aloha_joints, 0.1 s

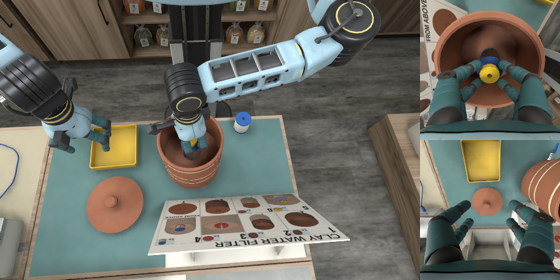R joints 73 64 -75 112 82 -92 -43, 441 -269 281, 0 0 -100, 0 100 0, 62, tips 18 -39 131, 19 39 131, -19 39 131, -19 -40 131. L joints 81 10 -94 89 -99 85 -84, 427 -35 231, 0 0 -100, -96 -28 0, 27, tips 18 22 131, 19 -21 131, -19 -22 131, -19 21 131. Torso joints 864. Base. Camera 686 -19 818, -40 5 -92, 7 100 3
[1.409, 0.181, -1.636, 1.554, -1.730, 1.478, -1.467, 0.24, 0.018, 0.022, 0.131, 0.019, -0.021, 0.131, -0.019, -0.022, 0.131, -0.019, 0.021, 0.131, 1.266, 1.121, -1.312, 1.962, 1.439, -1.604, -0.748, 0.56, 0.018, -0.039, 0.131, 0.019, 0.039, 0.131, -0.019, 0.039, 0.131, -0.019, -0.040, 0.131, 0.864, 0.000, 0.000, 0.000]

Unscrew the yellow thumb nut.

[1.429, 0.184, -1.660, 1.557, -1.711, 1.451, -2.085, 0.23, 0.018, 0.022, 0.131, 0.019, -0.021, 0.131, -0.019, -0.021, 0.131, -0.019, 0.021, 0.131, 1.266, 1.121, -1.312, 1.963, 1.439, -1.604, -0.748, 0.56, 0.018, -0.039, 0.131, 0.019, 0.040, 0.131, -0.019, 0.040, 0.131, -0.019, -0.040, 0.131, 0.864, 0.000, 0.000, 0.000]
